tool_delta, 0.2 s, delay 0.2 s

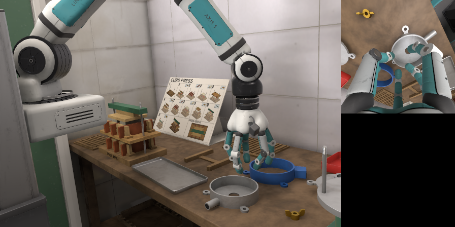R 183 317 778, -1 100 1, -51 -1 86, 37, tips 0 -27 147, 45 -15 148, 16 21 147, -15 22 147, -55 -17 151. Base. Camera 423, -2 21 98, 100 9 0

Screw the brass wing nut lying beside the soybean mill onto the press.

R495390534502500535501t500500500i498501499m500500501r500500500l507502498
